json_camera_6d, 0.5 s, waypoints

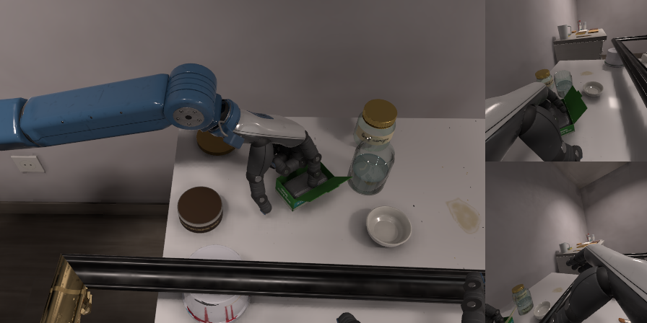R 210 182 577, 10 -35 93, 91 -34 -23, 136, tips 21 -15 175, 30 148 177, 6 149 178, -18 150 173, -40 147 146. L 89 57 884, 23 84 50, -84 43 -33, 58, tips 21 -12 177, 21 -121 178, 9 -62 105, -14 -57 94, -30 -55 85. Camera 790, 0 -61 -80
{"right": {"position": [0.210, 0.182, 0.577], "rotation": [-0.393, -0.873, -0.290, 0.914, -0.337, -0.225], "gripper": 0.136, "thumb": [0.021, -0.015, 0.175], "index": [0.030, 0.148, 0.177], "middle": [0.006, 0.149, 0.178], "ring": [-0.018, 0.150, 0.173], "little": [-0.040, 0.147, 0.146]}, "left": {"position": [0.089, 0.057, 0.884], "rotation": [0.489, 0.345, -0.801, -0.842, 0.426, -0.331], "gripper": 0.058, "thumb": [0.021, -0.012, 0.177], "index": [0.021, -0.121, 0.178], "middle": [0.009, -0.062, 0.105], "ring": [-0.014, -0.057, 0.094], "little": [-0.030, -0.055, 0.085]}}

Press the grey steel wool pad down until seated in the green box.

{"right": {"position": [0.210, 0.182, 0.577], "rotation": [-0.393, -0.873, -0.290, 0.914, -0.337, -0.224], "gripper": 0.136, "thumb": [0.021, -0.015, 0.175], "index": [0.030, 0.148, 0.177], "middle": [0.006, 0.149, 0.178], "ring": [-0.018, 0.150, 0.173], "little": [-0.040, 0.147, 0.146]}, "left": {"position": [0.087, 0.055, 0.884], "rotation": [0.490, 0.346, -0.800, -0.841, 0.429, -0.330], "gripper": 0.059, "thumb": [0.021, -0.011, 0.176], "index": [0.021, -0.121, 0.178], "middle": [0.009, -0.062, 0.105], "ring": [-0.014, -0.057, 0.093], "little": [-0.030, -0.055, 0.084]}}
